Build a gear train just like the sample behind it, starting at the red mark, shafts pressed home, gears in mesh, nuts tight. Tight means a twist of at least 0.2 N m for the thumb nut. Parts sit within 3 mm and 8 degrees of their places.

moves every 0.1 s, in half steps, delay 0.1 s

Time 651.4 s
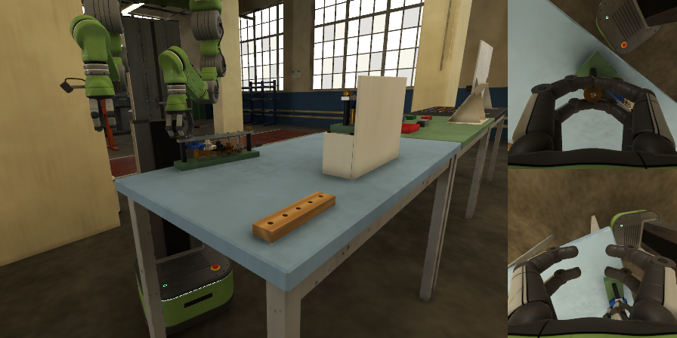C516 R397525450500600501460499592035t518474630i518525631m482525631r482475631e373486519 L438539491500600500537500593000t518507630i518496630m482496630r482506630e450500564

L500500503500564500500
L500500503500564500500
L500498503500564500500
L500498503500564500500
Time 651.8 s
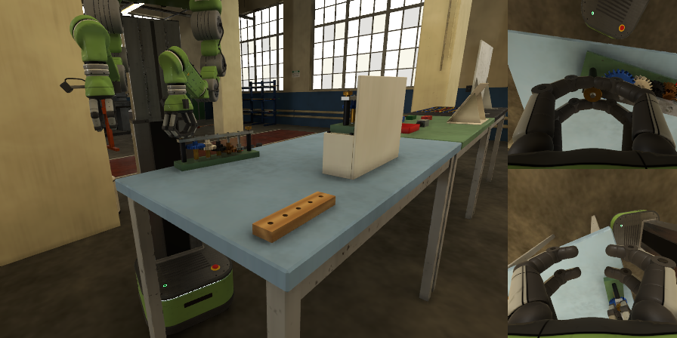C516 R397525450500600501460499592035t518474630i518525631m482525631r482475631e373486519 L438539491500600500572500569000t518507630i518495630m482496630r482506630e450498564

L500500503498564499500
L500498503498564499500
L500498503500562500500
L499498502500564500500
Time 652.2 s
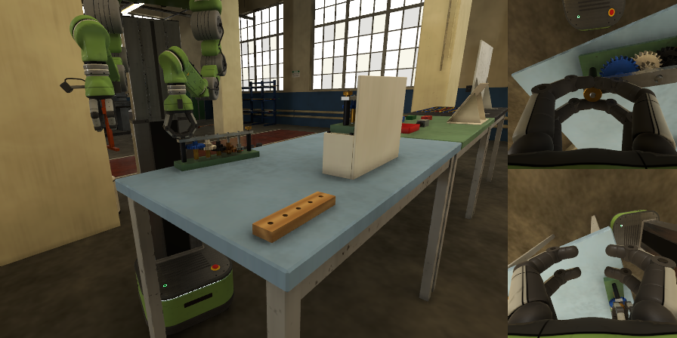C516 R397525450500600501460499592035t518474630i518525631m482525631r482475631e373486519 L438539491500600500596500528000t518507630i518495630m482496630r482506630e451496565

L500500503500564500500
L500500503500564500500
L499498502500562500500
L500498500500558500500
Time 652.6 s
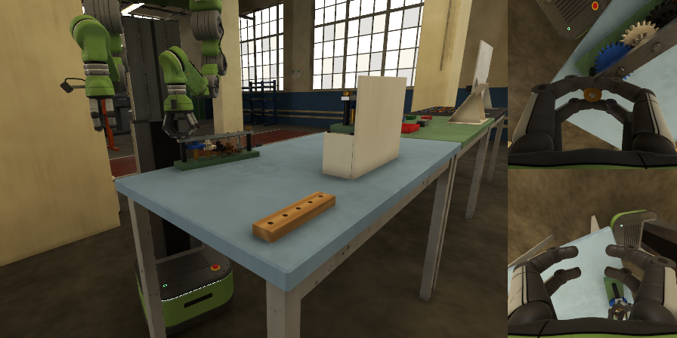C516 R397525450500600501460500592035t518474630i518525631m482525631r482475631e373486519 L438539491500600500598500481000t518507630i518495630m482496630r482506630e451494565

L502498501500552500500
L500498503498542499500t500496498m500506496r500494497
L499500502498532499500i500506497m500505497r500495497
L500500500500516500500t500497499i500505498r500495498
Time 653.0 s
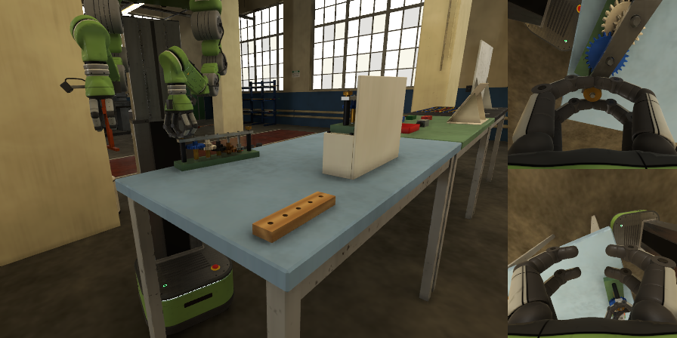C516 R397525450500600501460500592035t518474630i518525631m482525631r482475631e373486519 L438539491500600500585500448000t518507630i518495630m482496630r482506630e451493566

hold
L499498502500500500500t500496498i500506497r500495497
Li500507496m500506496r500494496
L499500502500502500500t500495497i500508495m500507495r500493496
L500500503500512500500i500507496m500506496r500494496
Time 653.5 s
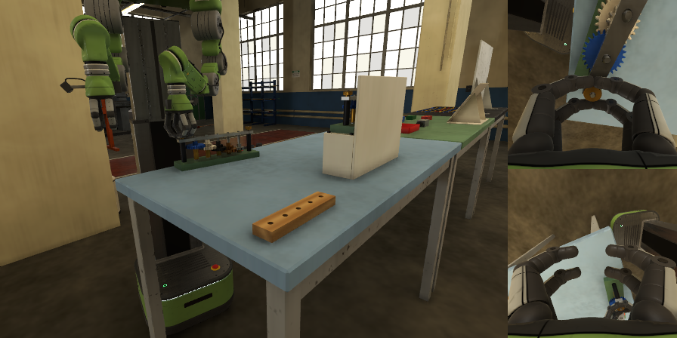C516 R397525450500600501460499592035t518474630i518525631m482525631r482475631e373486519 L438539491500600500582500443000t518507630i518495630m482496630r482506630e451493566

L500498503500524500500i500508495m500507495r500493496
L499498502500536500500t500496498i500506497m500506497r500494497
L499500502500546500500m500505497r500495497
L500500503500556500500
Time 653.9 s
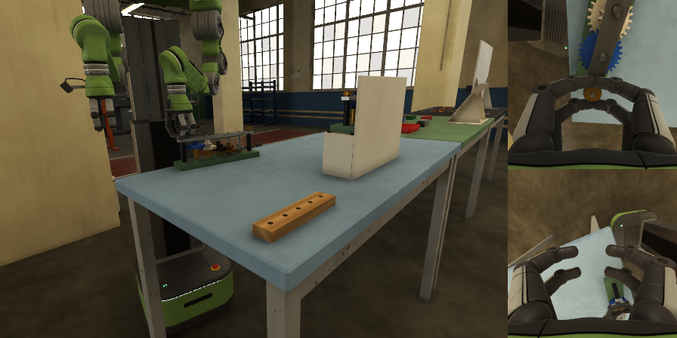C516 R397525450500600501460499592035t518474630i518525631m482525631r482475631e373486519 L438539491500600500569500428000t518507630i518495630m482496630r482506630e451492566

L500498503500564500500m500506497r500494497
L499500502500566500500i500507496m500506496
L499500502500566500500t501495497i500508495m500507495r500493496
L500498503500564500500
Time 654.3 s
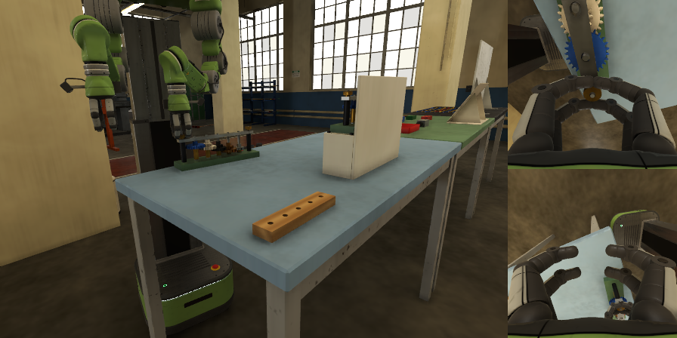C516 R397525450500600501460499592035t518474630i518525631m482525631r482475631e373486519 L438539491500600500523500403000t518507630i518495630m482496630r482506630e451489566

L500498503500564500500
L500498500498566499500t500495497r500492496
L499500502498566499500
L500498503500566500500
